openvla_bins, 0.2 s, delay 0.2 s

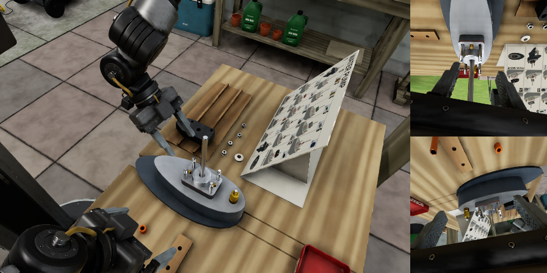R -110 175 465, 31 15 94, -80 -49 35, 110. L -60 12 613, 50 75 43, 64 -66 40, 59. Base. Camera 1468, 5 -63 -77

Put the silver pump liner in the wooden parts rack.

128 128 128 128 128 128 255 138 144 125 124 121 124 144 128 128 128
